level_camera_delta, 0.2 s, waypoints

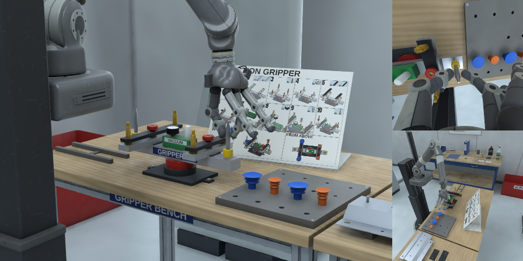R 81 400 1657, 7 99 -8, 68 -11 -73, 15, tips 0 -20 175, 30 120 161, 0 18 178, -30 116 164. Base. Camera 555, 0 24 97, 100 1 0

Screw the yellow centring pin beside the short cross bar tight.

R500499500500449499501t500500500i500503497r500508493 B500500500
